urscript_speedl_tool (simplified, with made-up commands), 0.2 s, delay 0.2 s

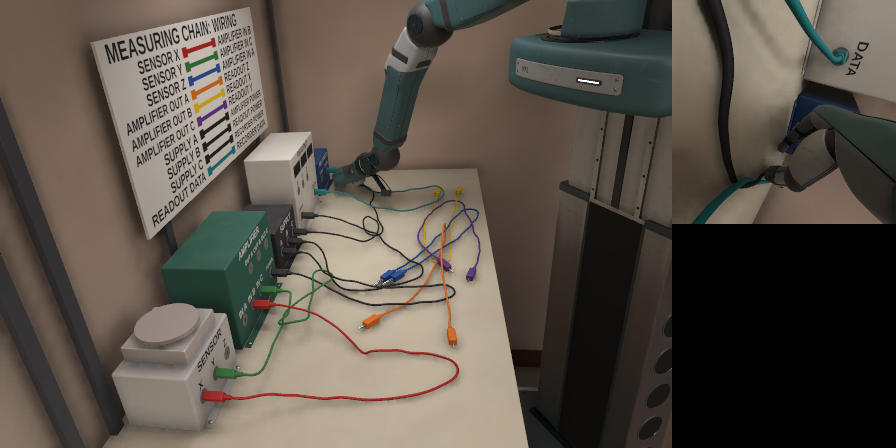R -10 554 1399, 8 54 84, -100 7 5, 16, tips 15 24 124, 15 66 125, 6 44 74. Base. Camera 567, -4 44 90, 100 9 0

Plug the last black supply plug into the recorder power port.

speedl(in_tool([-0.010, -0.001, -0.007, 0.00, 0.00, 0.00]), a=5)
rq_move(204)
set_thumb([-0.001, 0.007, 0.001])
set_index([0.000, 0.000, 0.000])
set_middle([0.000, 0.000, 0.000])
set_base([0.000, 0.000, 0.00])
